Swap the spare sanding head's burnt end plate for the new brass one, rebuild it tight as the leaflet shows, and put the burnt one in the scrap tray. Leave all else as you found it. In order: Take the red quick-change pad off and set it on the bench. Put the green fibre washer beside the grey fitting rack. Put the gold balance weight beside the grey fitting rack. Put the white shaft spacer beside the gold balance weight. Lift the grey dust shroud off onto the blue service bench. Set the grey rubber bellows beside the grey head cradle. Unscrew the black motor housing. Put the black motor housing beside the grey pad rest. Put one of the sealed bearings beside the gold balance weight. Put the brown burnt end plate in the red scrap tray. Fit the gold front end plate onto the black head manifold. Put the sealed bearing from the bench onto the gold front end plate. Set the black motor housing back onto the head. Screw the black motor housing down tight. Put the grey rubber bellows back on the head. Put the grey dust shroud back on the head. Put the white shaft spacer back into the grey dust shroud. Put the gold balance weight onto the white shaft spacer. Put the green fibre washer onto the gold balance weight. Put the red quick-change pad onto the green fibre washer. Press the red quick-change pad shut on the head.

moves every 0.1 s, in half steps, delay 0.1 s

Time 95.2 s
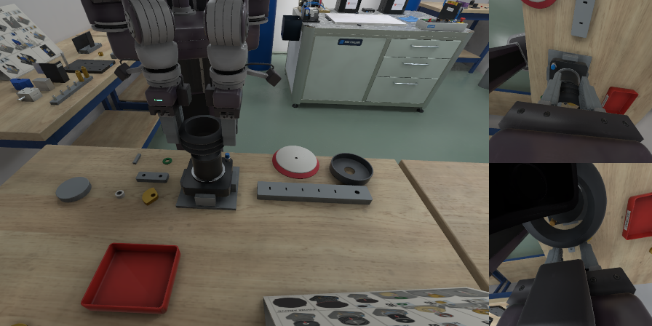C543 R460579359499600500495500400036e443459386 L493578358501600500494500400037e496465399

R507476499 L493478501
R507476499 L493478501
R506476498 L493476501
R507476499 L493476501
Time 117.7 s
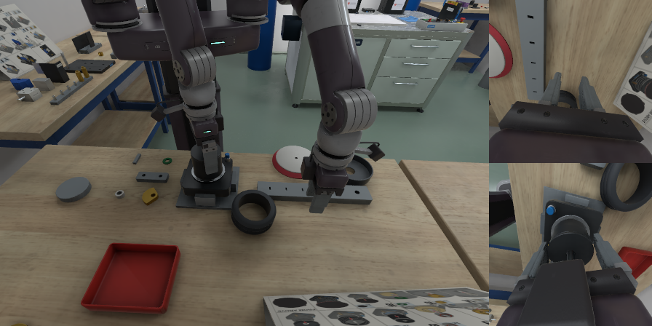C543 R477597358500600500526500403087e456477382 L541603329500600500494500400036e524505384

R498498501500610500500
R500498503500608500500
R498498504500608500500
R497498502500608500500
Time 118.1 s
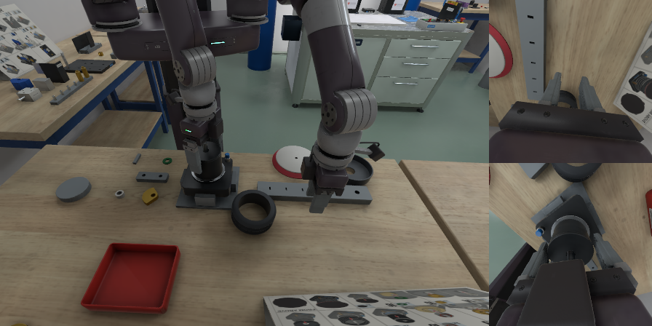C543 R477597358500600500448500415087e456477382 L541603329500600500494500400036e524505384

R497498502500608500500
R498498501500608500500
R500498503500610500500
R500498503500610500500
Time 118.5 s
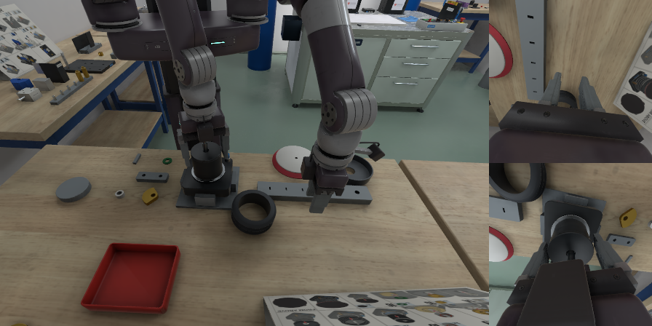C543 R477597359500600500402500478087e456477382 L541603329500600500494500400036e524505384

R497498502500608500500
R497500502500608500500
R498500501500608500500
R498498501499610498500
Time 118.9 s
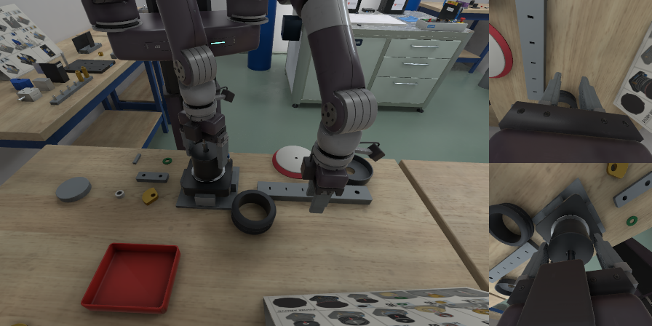C543 R477597359500600500417499555087e456477382 L541603329500600500494500400036e524505384

R498498501499608498500
R498498501500608500500
R498498501500608500500
R498498501500602500500
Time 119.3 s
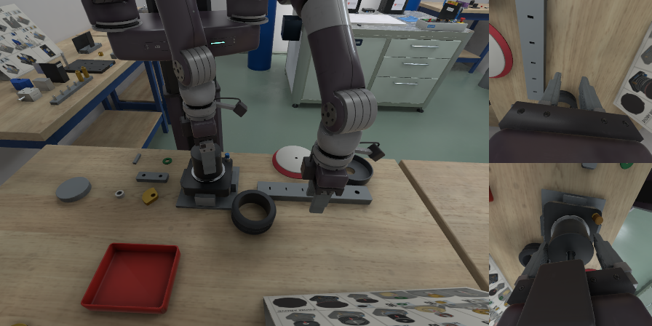C543 R477597359500600500482500598087e456477382 L541602329500600500494500400036e524505384

R498498501500564500500
R498498501500524500500
hold
hold
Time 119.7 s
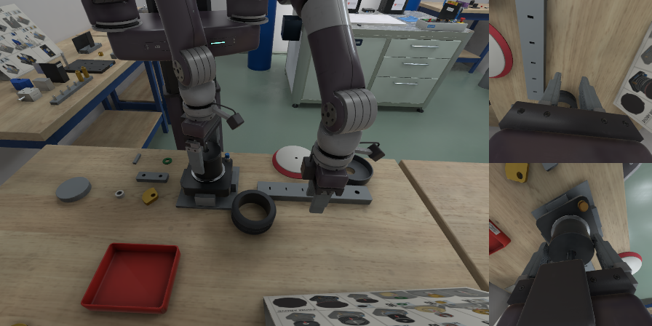C543 R477597358500600500531500595087e456477382 L541603329500600500494500400036e524505384

R498498501500498500460
R498498501500498500460
R497500502500500500460
R498500501500500500490
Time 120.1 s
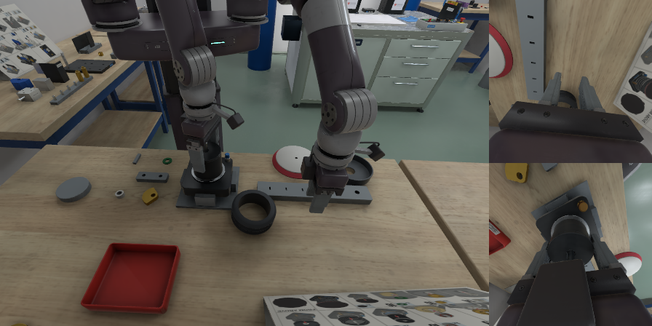C543 R477597359500600501530499595077e456477382 L541602329500600500494500400036e524505384

R498500501500500500490
R498500501499500498490
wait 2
R498500501500462500500
R498500501500422500500
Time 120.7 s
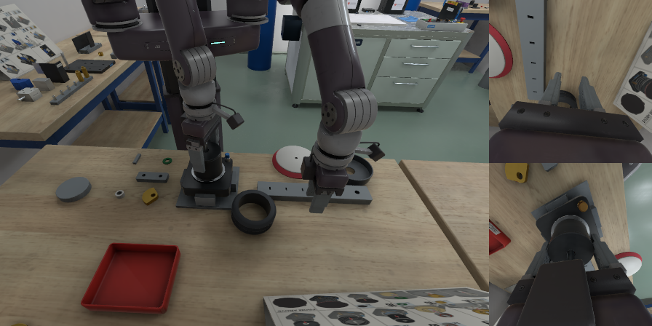C543 R477597359500600501528500596077e456477382 L541603329500600500494500400036e524505384

R498498501499406498500
R498498501499406498500
R497498500500406500500
R497498500500406500500
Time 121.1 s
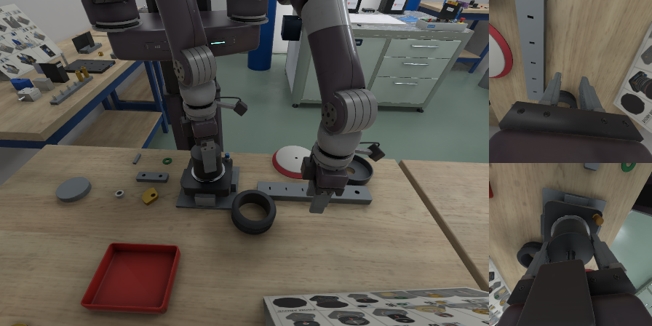C543 R477597359500600500461500592077e456477382 L541603329500600500494500400036e524505384

R498498501499406498500
R498498501500406500500
R498496501500406500500
R498496501500414500500
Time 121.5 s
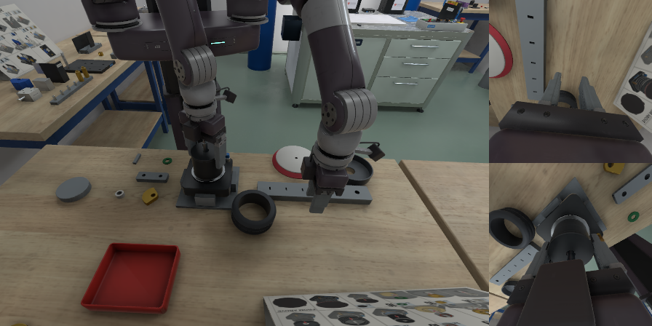C543 R477597359500600500411500545077e456477382 L541603329500600500494500400036e524505384

R498496501500446500500
hold
hold
hold
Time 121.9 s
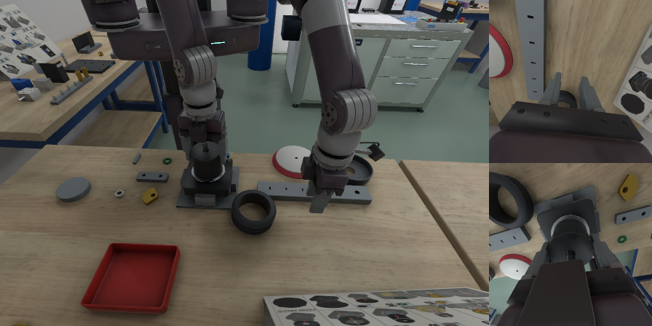C543 R477597359500600500401500514077e456477382 L541602329500600500494500400036e524505384

hold
R498496501500460500500
R498496501500422500500
R497496502500408500500
R497496502500408500500
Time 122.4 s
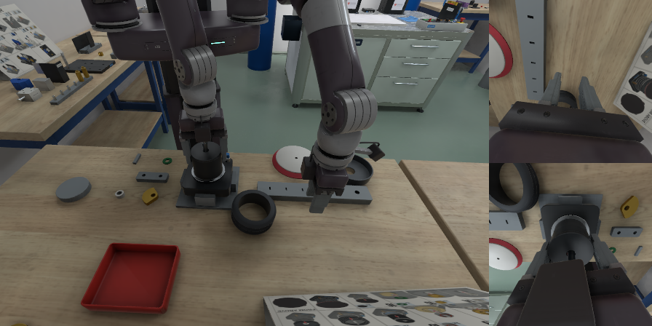C543 R477597359500600500401500485077e456477382 L541602329500600500494500400036e524505384

R498496504500406500500
R498496504500406500500
R498496504500406500500
R497498502500406500500
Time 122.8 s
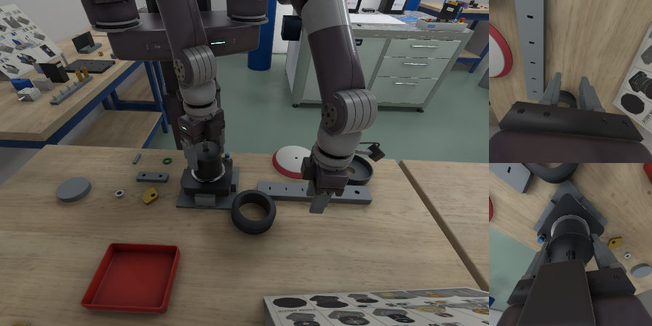C543 R477597359500600500440500420077e456476382 L541603329500600500494500400036e524505384

R497496502500406500500
R497496502500412500500
R497496502500444500500
hold
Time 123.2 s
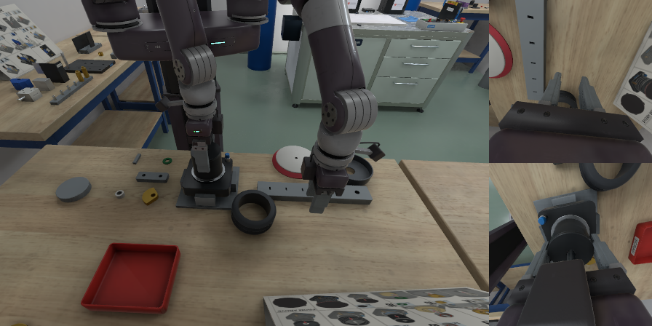C543 R477597359500600500501500400077e456476382 L541603329500600500494500400036e524505384

hold
hold
hold
R497496502500462500500
R498496504500424500500
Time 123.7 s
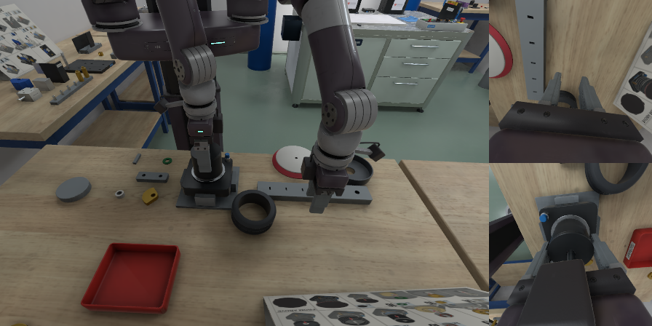C543 R477597359500600500504500400077e456476382 L541603329500600500494500400036e524505384

R500496503500408500500
R500496503500406500500
R498496501500404500500
R498496501500406500500
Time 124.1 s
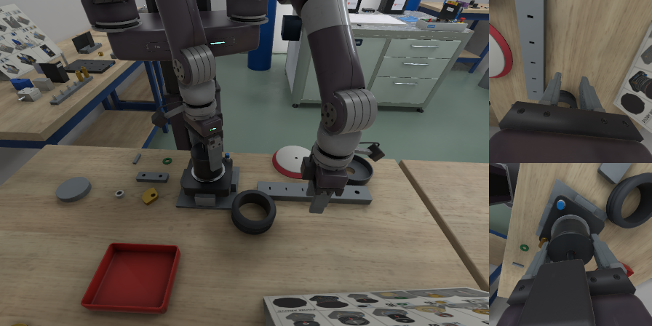C543 R477596359500600500568500427077e456476382 L541603329500600500494500400036e524505384

R498496501500406500500
R498496501500406500500
R498496501500406500500
R497496502498414501500
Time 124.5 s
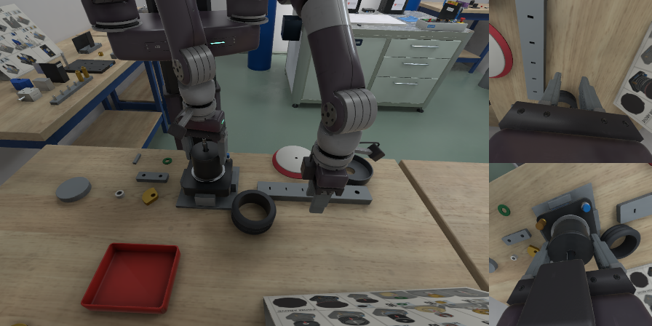C543 R477596359500600500599500488077e456476382 L541602329500600500494500400036e524505384

R497496502498446501500
R497496502498480501500
hold
hold
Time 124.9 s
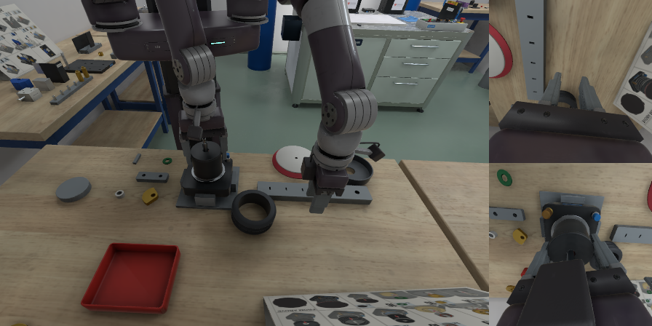C543 R477596359500600500598500521077e456476382 L541603329500600500494500400036e524505384

hold
R498498501
R498498501500500500514
R498498501500500500509
hold
R498500501498500501500
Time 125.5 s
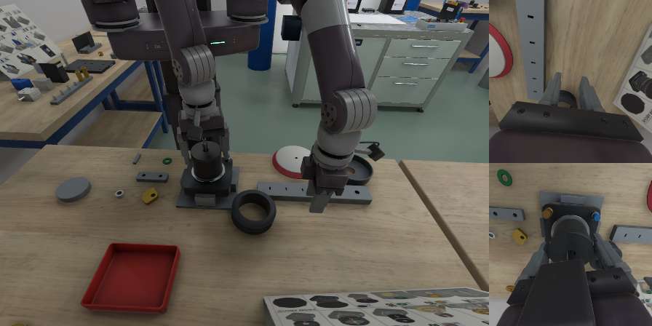C543 R477596359501600500598499521086e456476382 L541602329500600500494500400036e524505384

hold
hold
hold
R498498501500544500500
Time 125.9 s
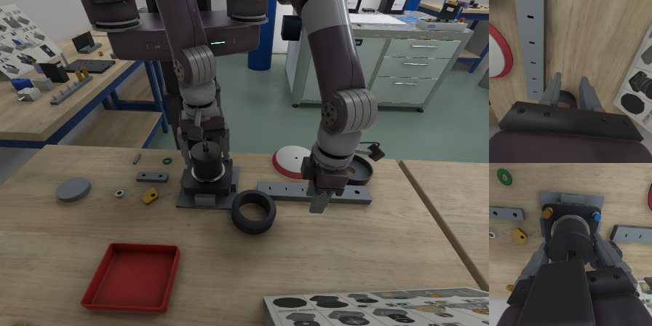C543 R477597359500600500598500521086e456476382 L541603329500600500494500400036e524505384

R498498501500590500500
R498498501500608500500
R498498501500608500500
R500498503500610500500
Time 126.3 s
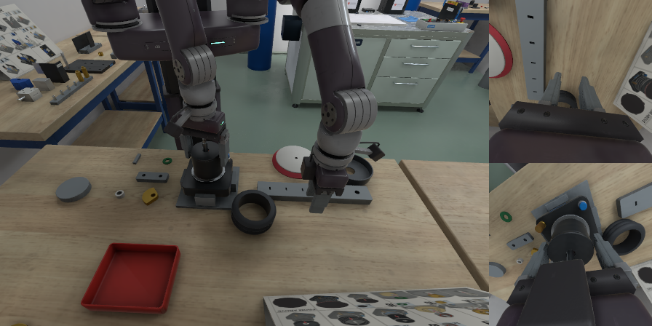C543 R477596358500600500592500461086e456476382 L541603329500600500494500400036e524505384

R498498504500610500500
R497498502500608500500
R497500500500608500500
R500498500500610500500
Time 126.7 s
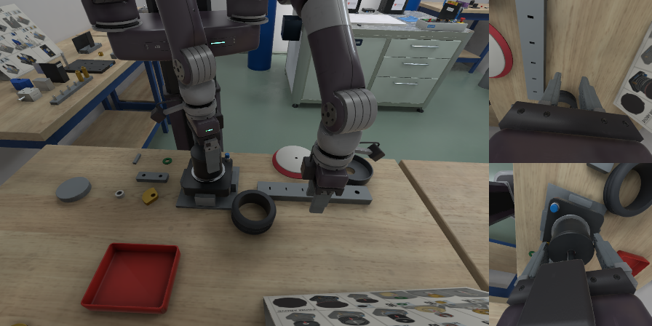C543 R477596359500600500535500406086e456476382 L541602329500600500494500400036e524505384

R498498501500608500500
R498498501500608500500
R498498501500608500500
R498498501500608500500
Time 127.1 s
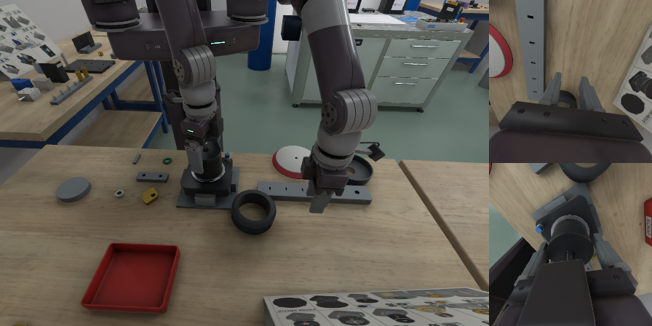C543 R477596358500600500457500410086e456477382 L541603329500600500494500400036e524505384

R498498501500610500500
R497498502500608500500
R497498502500608500500
R498498501500608500500
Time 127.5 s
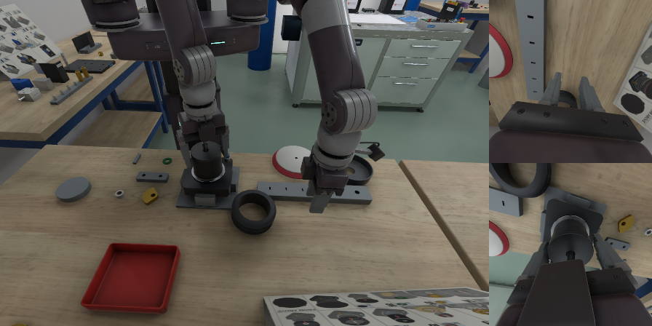C543 R477596358500600500405500468086e456476382 L541603329500600500494500400036e524505384

R500498503500608500500
R500498503499610498500
R500498503499610498500
R498498501500608500500
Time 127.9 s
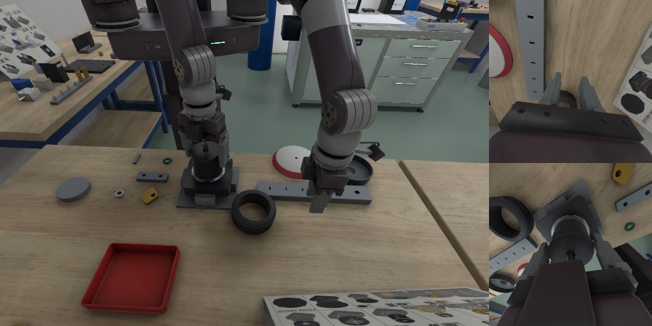C543 R477596359500600500412500547086e456476382 L541603329500600500494500400036e524505384

R498498501500608500500
R497500502500608500500
R497500502500608500500
R498500501500608500500
